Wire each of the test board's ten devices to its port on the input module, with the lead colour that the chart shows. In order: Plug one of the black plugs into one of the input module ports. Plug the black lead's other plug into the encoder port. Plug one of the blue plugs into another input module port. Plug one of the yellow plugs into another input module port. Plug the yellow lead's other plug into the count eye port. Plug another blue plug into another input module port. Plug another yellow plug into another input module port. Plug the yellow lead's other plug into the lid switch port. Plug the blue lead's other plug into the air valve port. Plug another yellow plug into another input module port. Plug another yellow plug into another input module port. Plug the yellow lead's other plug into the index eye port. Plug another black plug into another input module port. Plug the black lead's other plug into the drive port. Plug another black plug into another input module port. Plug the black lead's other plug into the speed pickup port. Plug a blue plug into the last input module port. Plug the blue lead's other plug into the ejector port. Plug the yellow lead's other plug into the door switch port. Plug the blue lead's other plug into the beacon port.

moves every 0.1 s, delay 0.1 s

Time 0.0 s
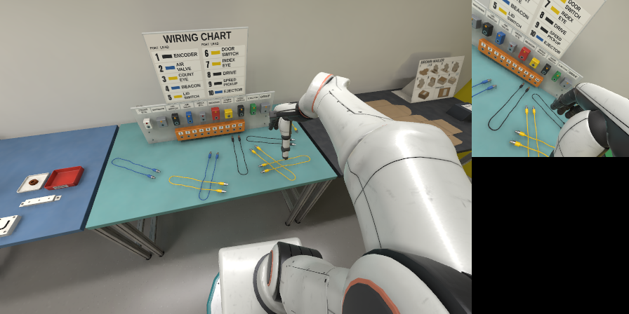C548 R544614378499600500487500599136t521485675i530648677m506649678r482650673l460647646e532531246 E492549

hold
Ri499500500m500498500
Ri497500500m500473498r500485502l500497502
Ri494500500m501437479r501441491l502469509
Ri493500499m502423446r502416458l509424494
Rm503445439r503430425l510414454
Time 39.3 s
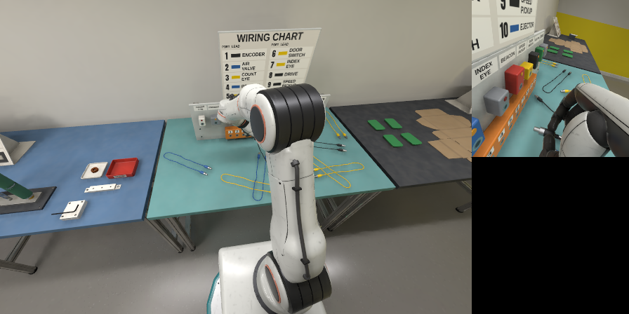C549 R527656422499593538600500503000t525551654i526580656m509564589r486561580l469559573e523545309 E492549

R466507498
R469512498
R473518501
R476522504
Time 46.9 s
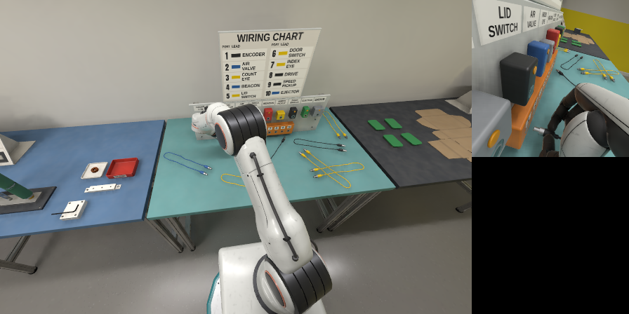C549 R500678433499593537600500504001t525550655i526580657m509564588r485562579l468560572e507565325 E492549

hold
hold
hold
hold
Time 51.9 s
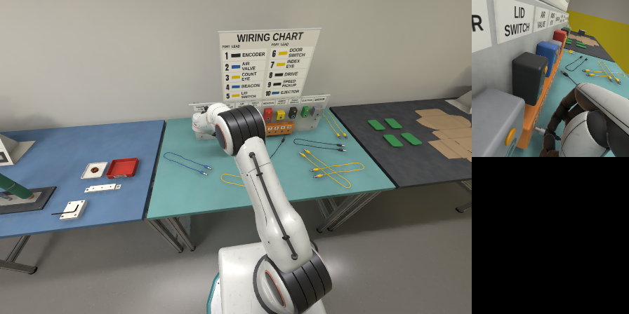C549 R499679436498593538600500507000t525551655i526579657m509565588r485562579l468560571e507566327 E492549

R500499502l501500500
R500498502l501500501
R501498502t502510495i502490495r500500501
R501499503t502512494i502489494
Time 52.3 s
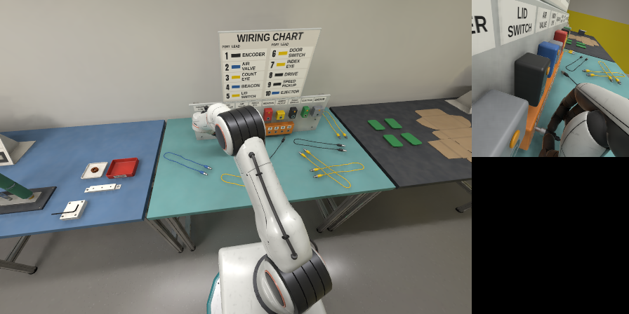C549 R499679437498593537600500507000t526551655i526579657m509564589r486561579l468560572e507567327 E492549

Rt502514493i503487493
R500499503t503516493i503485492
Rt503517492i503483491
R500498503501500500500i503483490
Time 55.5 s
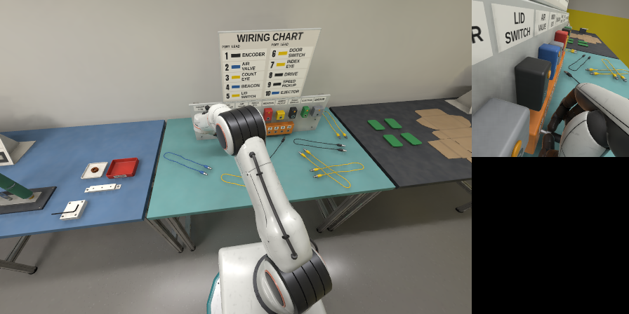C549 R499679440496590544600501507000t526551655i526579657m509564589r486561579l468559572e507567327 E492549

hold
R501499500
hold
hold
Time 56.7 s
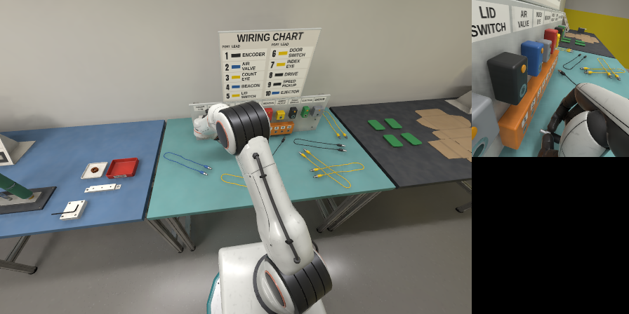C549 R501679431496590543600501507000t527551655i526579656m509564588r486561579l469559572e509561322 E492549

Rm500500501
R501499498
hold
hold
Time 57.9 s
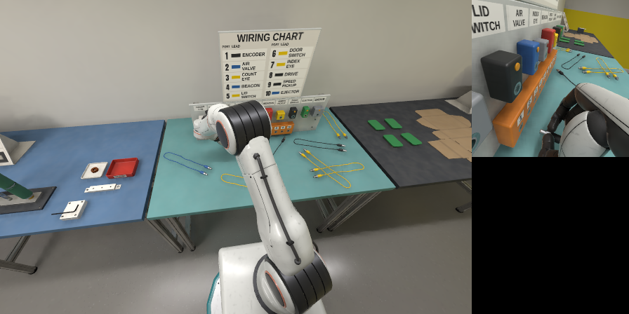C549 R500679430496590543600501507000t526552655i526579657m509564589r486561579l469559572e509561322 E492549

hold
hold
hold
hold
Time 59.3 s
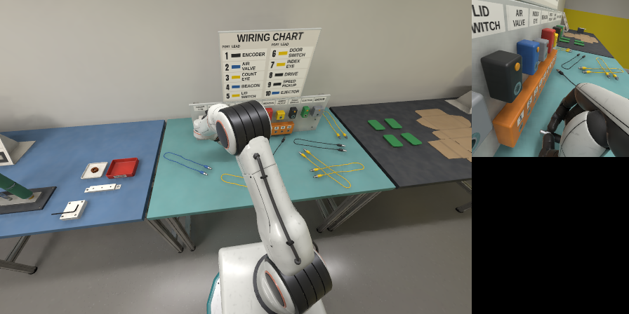C549 R500679430496590543600501507000t526552655i526579657m509564589r486561579l469559572e509561322 E492549

R500508498498499500500
R500512498498499500500
R501513498497499499500
R501511499497499499500
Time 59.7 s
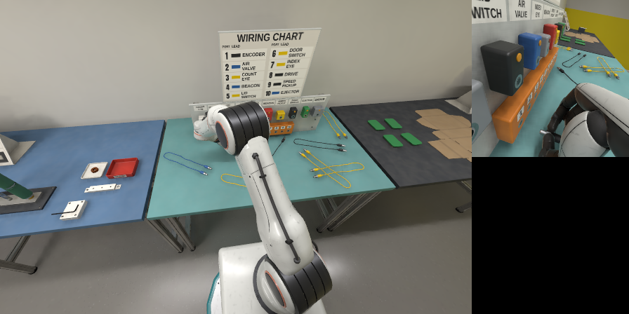C549 R500683430496592540600501508000t526552655i526579657m509564589r486561579l469559572e508563324 E492549

R500507500498499500500
hold
R501500499
R501499499
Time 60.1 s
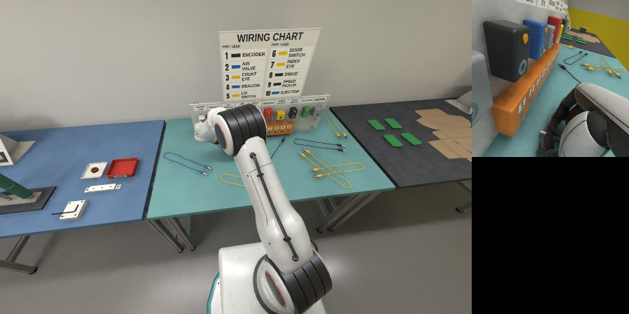C549 R500686429496593537600500509000t526552655i526579657m509564589r486561579l469559572e507565325 E492549

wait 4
R501500499
hold
R501501499
R501502499
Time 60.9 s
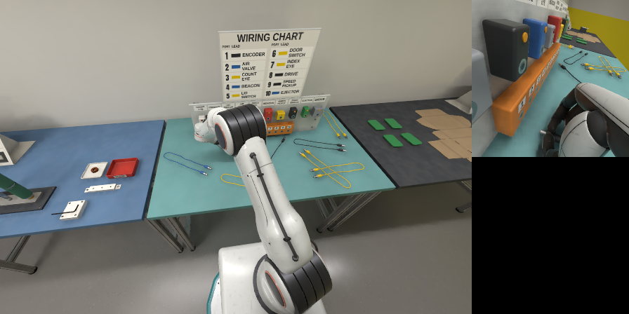C549 R500687429496593537600500509000t526552655i526579657m509564589r486561579l469559572e507565325 E492549

R501502499
R501499499t500511495i502489495
hold
R501499499
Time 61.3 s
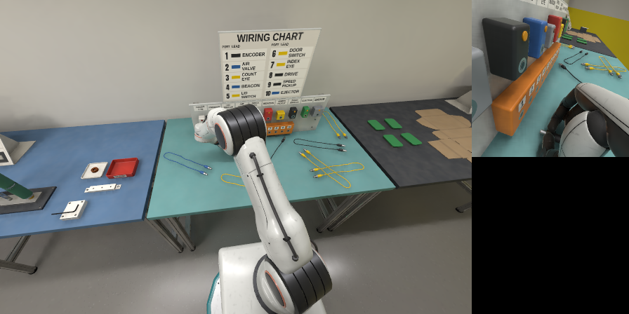C549 R500687430496593537600500509000t526552655i526579657m509564589r486561579l469559572e507565325 E492549

hold
hold
hold
Rt500508496i502492496
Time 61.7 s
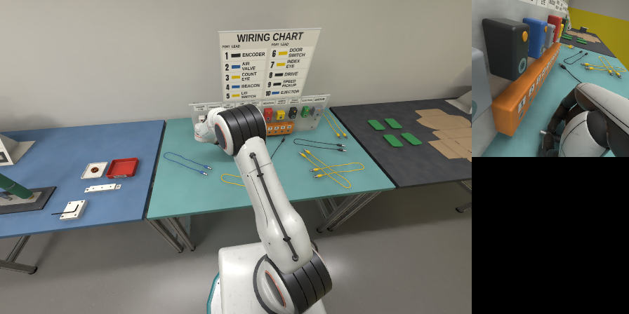C549 R500687429496593537600500509000t526552655i526578657m509564589r486561579l469559572e507565325 E492549

hold
hold
Rt500505498i501495498
Rt500501500i500499500
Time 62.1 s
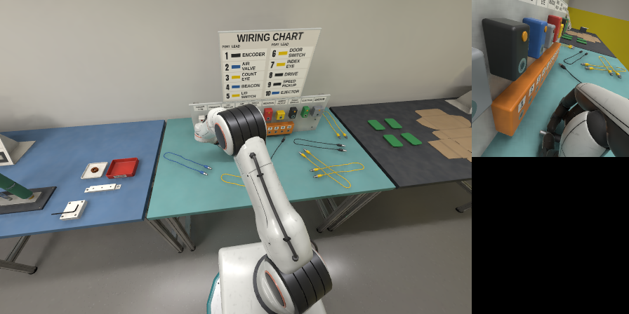C549 R500687429496593537600500509000t526552655i527579657m509564589r486561579l469559572e507565325 E492549

Rt500499500i499501500
Rt500498500i499502500
Rt500498500
Rt500497500i500503500
Rt499492501i499509499m500499505r500498503l501498503
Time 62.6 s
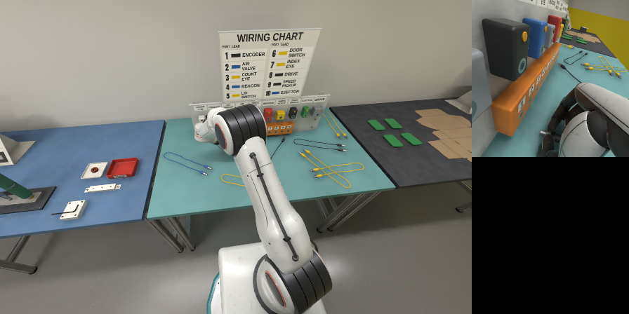C549 R500687429496593537600500509002t526550655i526581657m509564589r486561579l469559572e507565325 E492549

Rt499491500i499511499m500498510r500498505l500498504
Rt499495499i499507499m500497511r500495507l501497508
Rm500500508r500498508l500499506
Rt500501500m500500506r500500506l501499503
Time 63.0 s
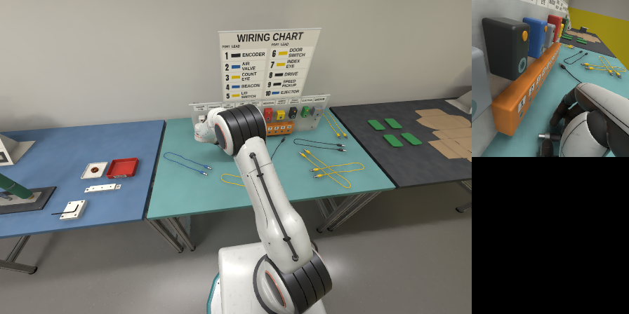C549 R500687429496593537600500509014t525542655i525591656m509562598r486558584l469557576e507565325 E492549

Rr500501505l501500502
Rm500500503r500500503l501500502
Rr500500503l500500502
Rr500500502l500500503
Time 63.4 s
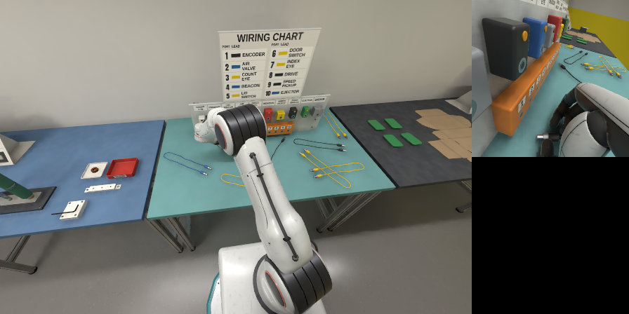C549 R500687429496593537600500509013t525542655i525591656m509562605r486557592l470556581e507565325 E492549

Rr500500502
hold
Rl501499501
hold
hold
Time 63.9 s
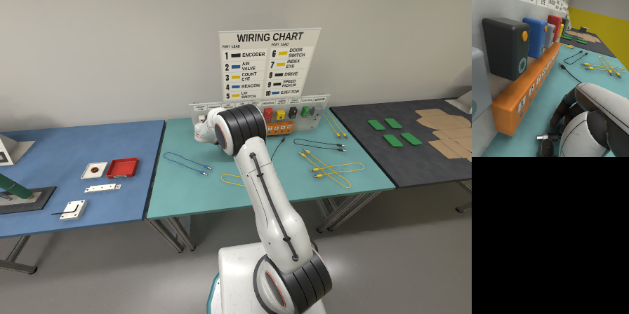C549 R500687429496593537600500509013t525542655i525591656m509562605r486557594l470555584e507565325 E492549

R501499498500496500500
R501499497500492500500
R502499497500489500500
R502499497500486500500
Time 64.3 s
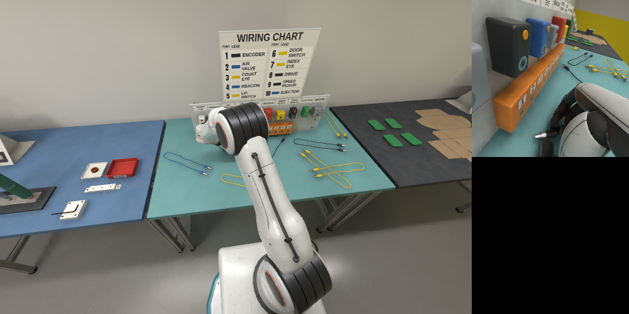C549 R500687429493593537598500520013t525542655i525591656m509562605r486557594l470555584e509562323 E492549

R502498497501485501500
R502498497501485501500
R502499497500485500500
R501499496500486500500
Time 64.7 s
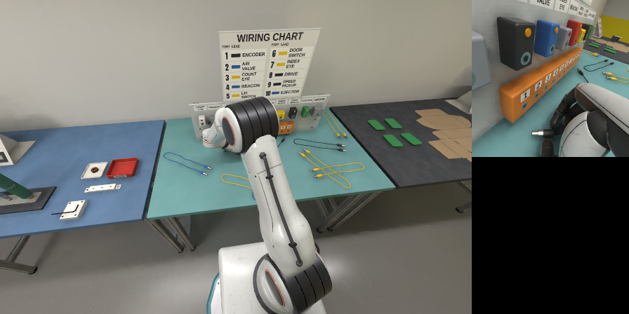C549 R500687428484593534591500542013t525542655i525591656m509562605r486557594l470555584e513557320 E492549

R501501496500491500500
R501501498
hold
hold
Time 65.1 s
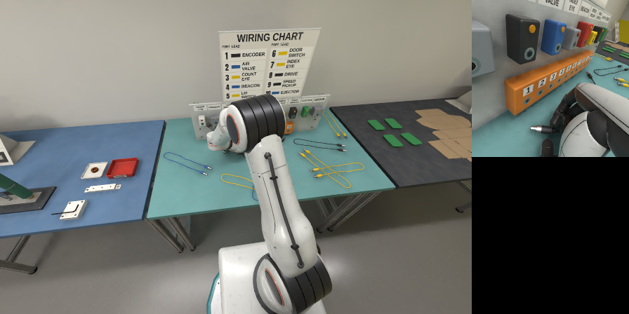C549 R500688427481593533587500549013t525542655i525591656m509562605r486557594l470555584e514555319 E492549

hold
hold
hold
hold
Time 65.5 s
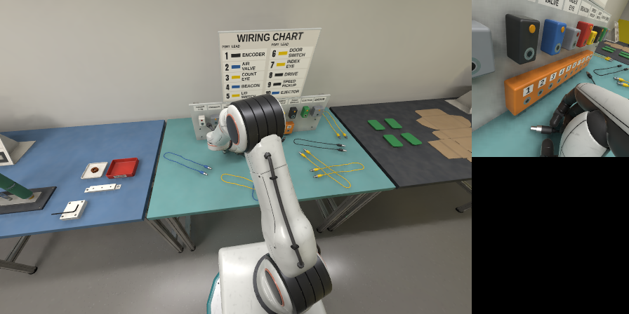C549 R500687427481593533587500549013t525542655i525591656m509562605r486557594l470555584e514555319 E492549

Rt499505500i500496501
hold
Rt500504500i501495500
Rt501502500i501494500
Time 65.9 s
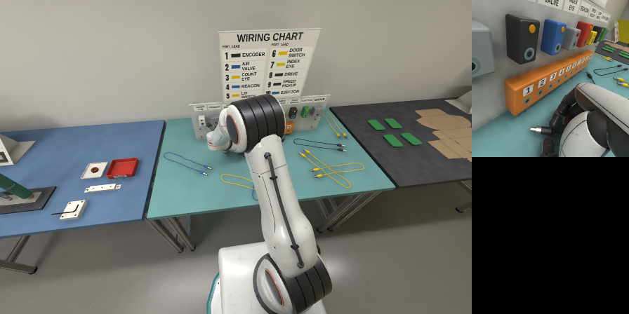C549 R500688427481593533587500549006t524547655i525587657m509562605r486557594l470555584e514555319 E492549

Rt500502500i500494500
Rt500503500i500495500
Rt500503500i501494500
Rt500504500i501494500
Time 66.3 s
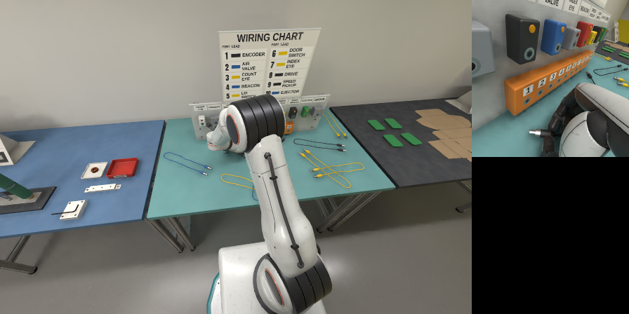C549 R500688427481593533587500549001t524549655i526581658m509562605r486557594l470555584e514555319 E492549

R501500499t500502498i500497498r500500499
Rt501505496i501495495m500500496r500500496l500501497
R501501499t501509495i501492494m500499495l501500496
Rm500500495r500500496l501501496
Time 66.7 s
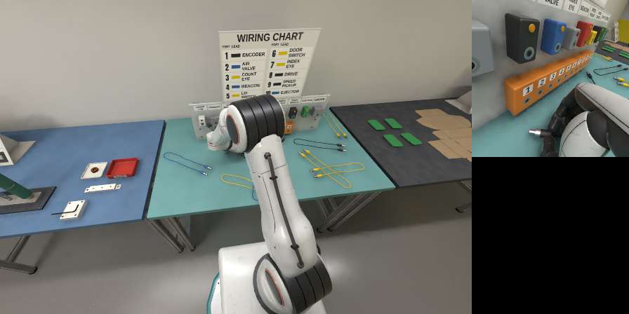C549 R500688427481593533587500549000t525550654i526579656m509562602r486557591l470556582e514556319 E492549

Ri501492497m500500495r500500496l501501496
R501500499m500500496r500500496
Rt501509496i501493497m500500496r500501496l500501497
Rm500500496r500501496l500501497
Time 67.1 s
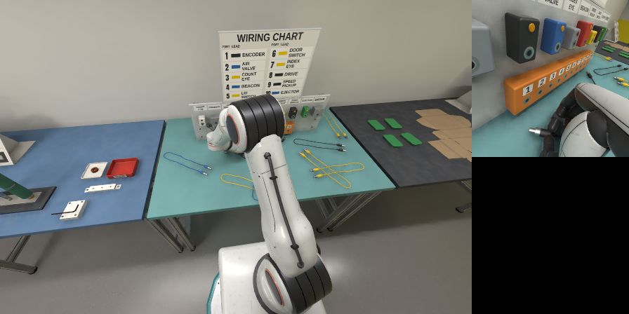C549 R500688427481593533587500549000t525550654i526579656m510562597r486557587l470557578e514556319 E492549

Rm500500496r500501496l500501497
Rm500500496r499501496l500501497
Rm500501496r499501497l500501497
hold
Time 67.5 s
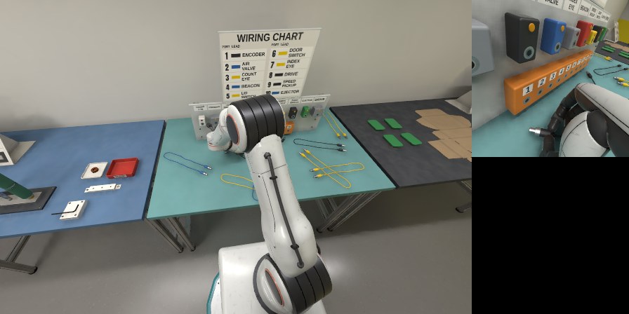C549 R500688427481593533587500549000t525550654i526579656m510562591r486559581l469558574e514556319 E492549

R500501499m500502498r500502498l500501499
hold
R501500499
hold
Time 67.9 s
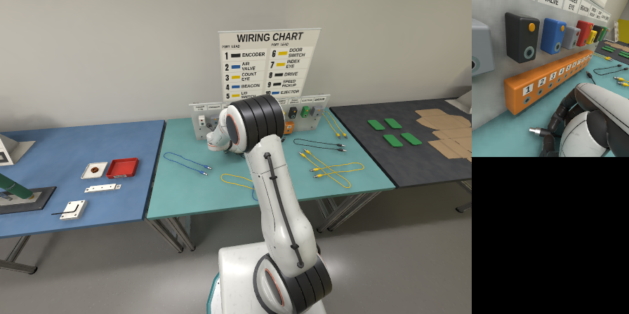C549 R500688427481593533587500549000t525550654i526579656m510564589r486560580l469559572e514556320 E492549

hold
hold
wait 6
R501496500
R500493500
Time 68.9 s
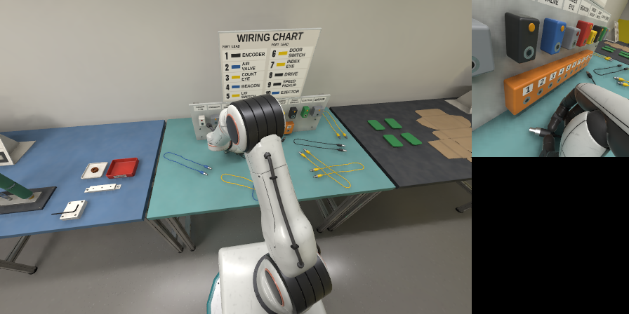C549 R500688427481593533587500549000t525550654i526579656m510564589r486560580l469559572e514555319 E492549

R500490500501502500500
R501489499500505500500
R501491499500507501500
R501493499500510501500
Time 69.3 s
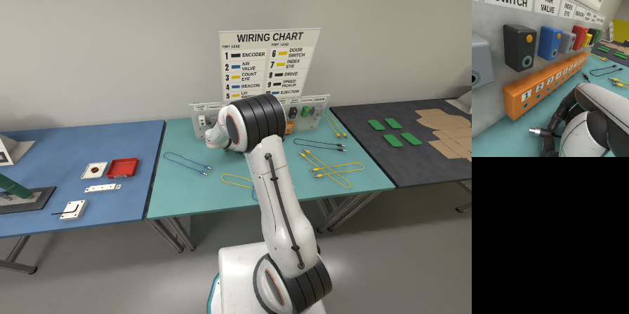C549 R500684427483592534590501543000t525550654i526579656m510564589r486560580l469559572e514554318 E492549

R500495498500511500500
R499494498500511499500
R500495498500510500500
R501495498500510500500
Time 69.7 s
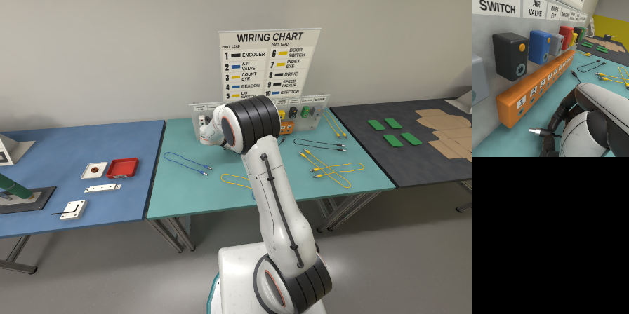C549 R500682427489592537596501527000t525550654i526579656m510564589r486560580l469559572e511556319 E492549

R501495498500511500500
R500495498500511500500
R500495499499510500500
R500494500499510500500
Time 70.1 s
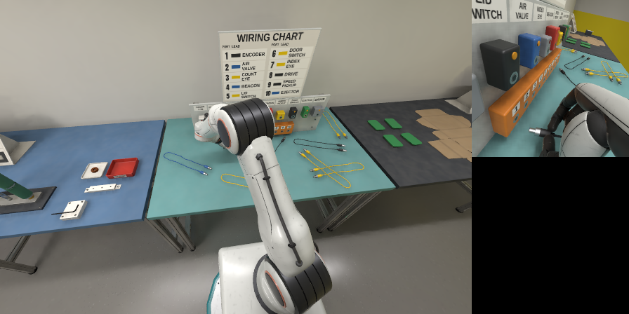C549 R500680426495592538599501511000t525550654i526579656m510564589r486560580l469559572e509559320 E492549

R500495503500509500500
R500497505500507500500
R501498506
R501499506500501500500
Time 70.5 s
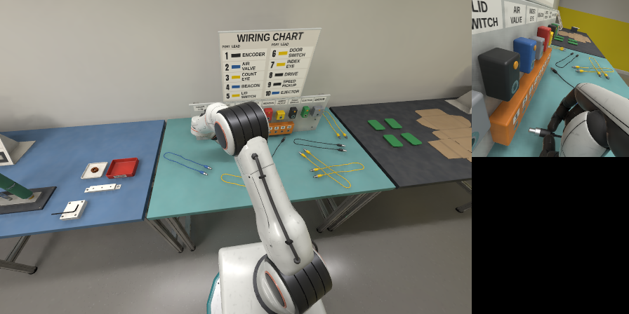C549 R500678428499593538600500501000t525550654i526579656m510564589r486560580l469559572e508562323 E492549

hold
hold
hold
hold
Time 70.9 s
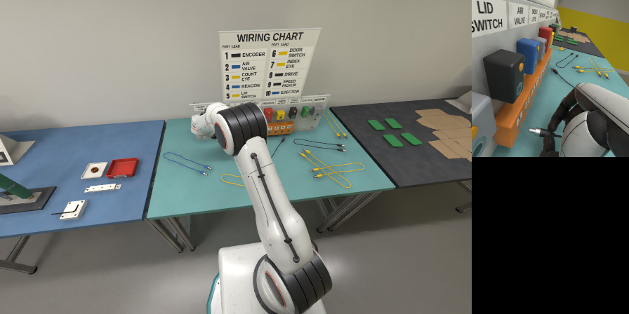C549 R500678429499593538600500501000t525550654i526579656m510564589r486560580l469559572e507563324 E492549

hold
R501499500501501500500
R500499500501502500500
R499499501500503500500
R498499501500503500500
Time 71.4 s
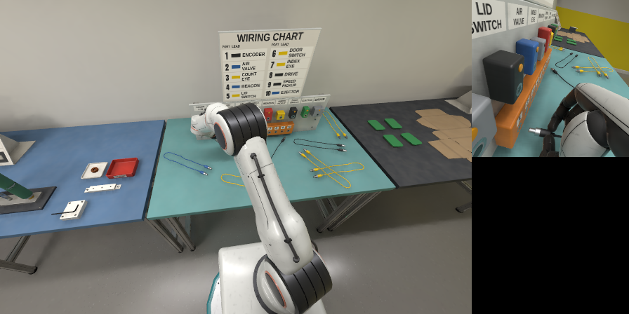C549 R500678429500592538600500499000t525550654i526579656m510564589r486560580l469559572e507564324 E492549

R499499502500502500500
R500499503
R500499504
R500499504
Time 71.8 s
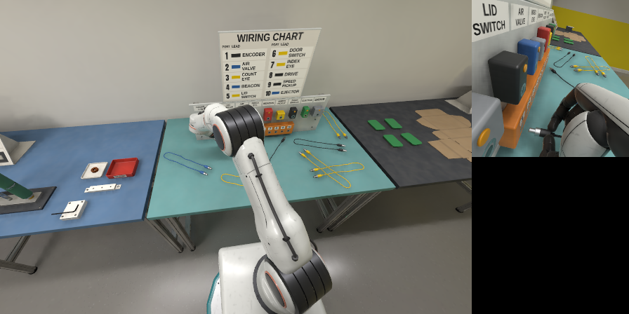C549 R499678431501592538600500496000t525550654i526579656m510564589r486560580l469559572e506566326 E492549

R500499503
R501499504
R501499504
R501499503
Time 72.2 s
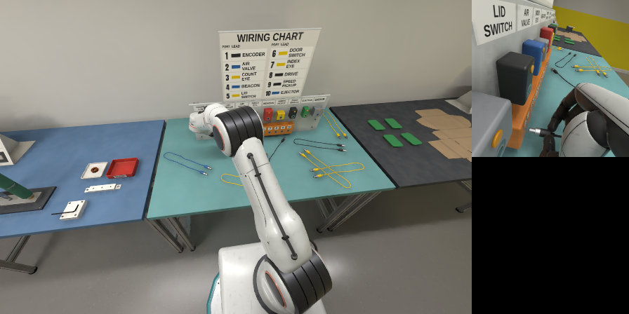C549 R499678433501592538600500496000t525550654i526579656m510564589r486560580l469559572e506567327 E492549

hold
R501499501
R501499501
R501499502
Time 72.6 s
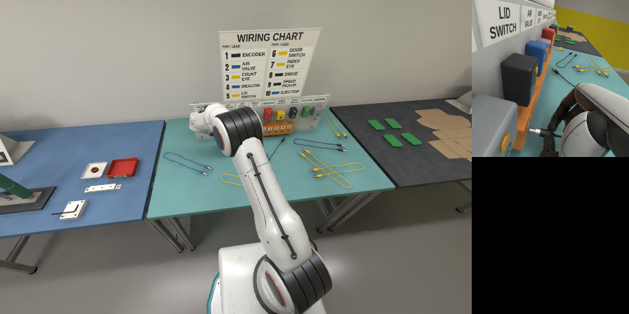C549 R499678434501592538600500496000t525550654i526579656m510564589r486560580l469559572e506568327 E492549

hold
R501499501
R500499502
R501499499
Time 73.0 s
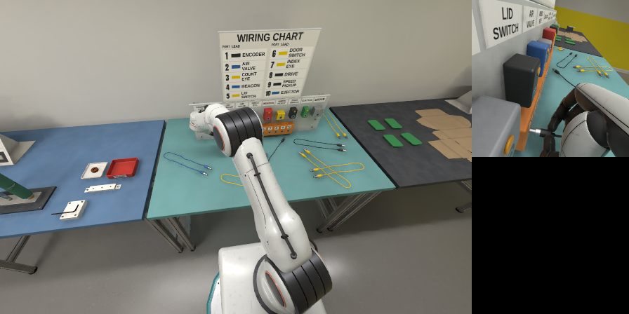C549 R499678434501592538600500496000t524550654i526579656m510564589r486560580l469559572e506568328 E492549

hold
hold
hold
hold
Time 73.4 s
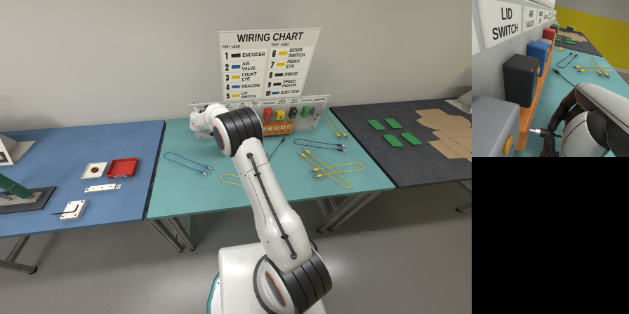C549 R499678434501592538600500496000t524550654i526579656m510564589r486560580l469559572e506568327 E492549

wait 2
R501499498
R501499497
hold
R500498499
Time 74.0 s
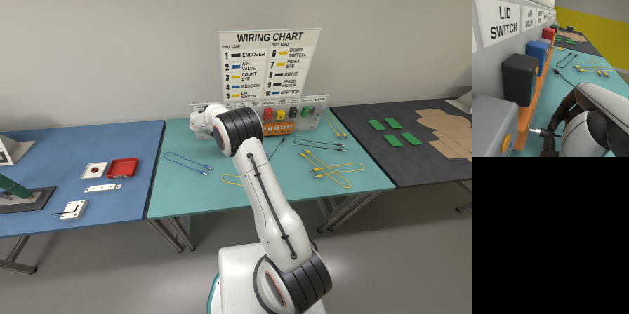C549 R499678434501592538600500496000t524550654i526579656m510564589r486560580l469559572e506568327 E492549

hold
R501498499
R501499500t501509496i501494498r499501499
R501499501
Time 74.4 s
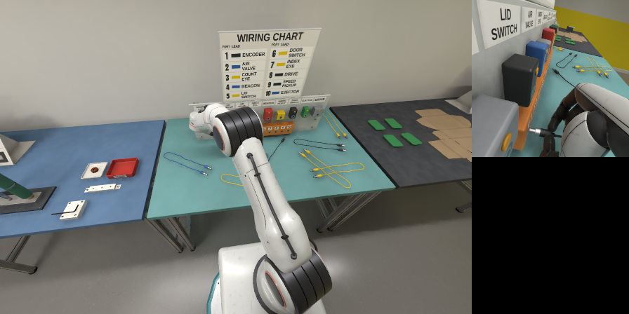C549 R499678434501592538600500496000t524550654i526579656m510564589r486560580l469559572e506568327 E492549

R501499501
R501499501
hold
R501499499
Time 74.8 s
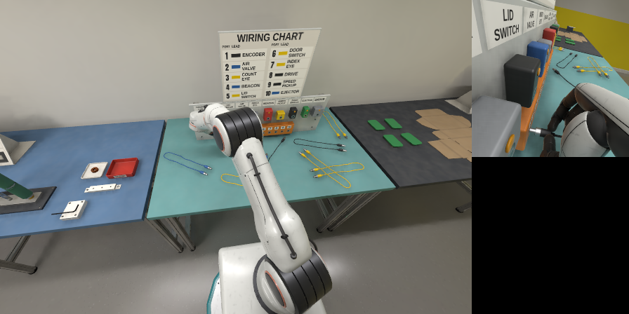C549 R499678434501592538600500496000t524551654i526580657m510564589r485561579l469559572e506568327 E492549

hold
hold
hold
hold
hold
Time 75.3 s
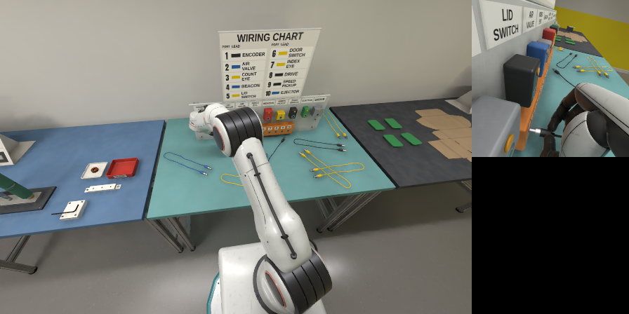C549 R499678434501592538600500496000t524551654i526580657m510564589r485561579l469559572e506568327 E492549

hold
Rt502509495i502492496
R500499498t502511495i502490495
R500499497t502512495i502488495
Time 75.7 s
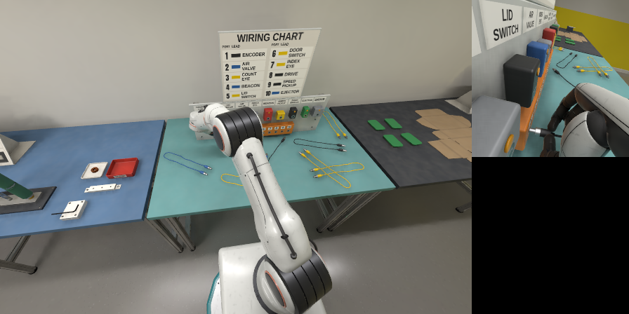C549 R498678434501592538600500496000t525551654i526580657m510564589r485561579l469559572e506568327 E492549

R501499497
R503500498t502512494
hold
R502499499
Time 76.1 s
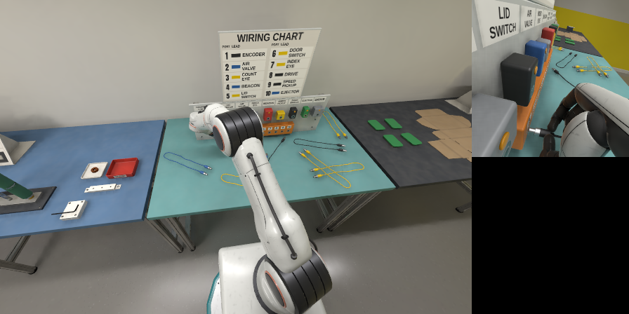C549 R499678433501592538600500496000t525551654i526579657m510564589r485561579l469559572e506567327 E492549

R501499500
R501499501
R501499501
R500499501
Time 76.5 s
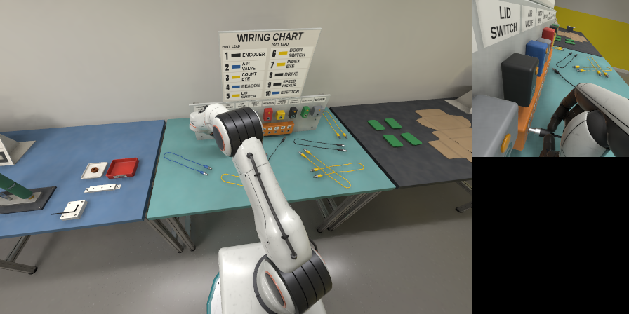C549 R499678434501592538600500496000t525551654i526579657m510564589r485561579l469559572e506568327 E492549

R500499501
R501499501
R501499502
R501499503
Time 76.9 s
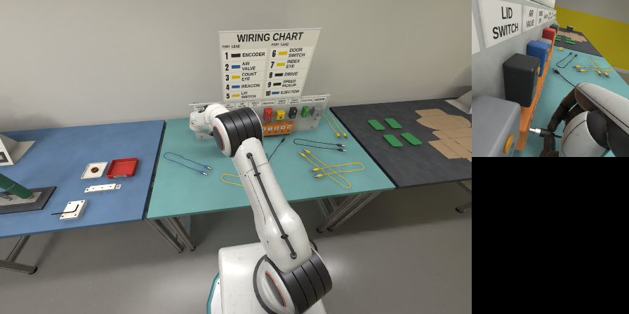C549 R499679434501592538600500496000t524551654i526579657m510564589r485561579l469559572e506568327 E492549

R501499504
R501499499
R500498499
hold
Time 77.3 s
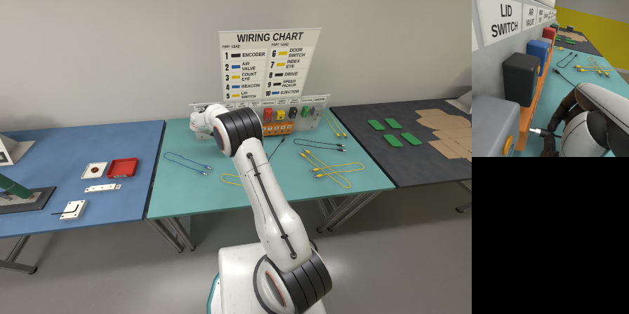C549 R499679434501592538600500496000t524551654i526579657m510564589r485561579l469559572e506568327 E492549

hold
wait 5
R501498499
R500499498
hold
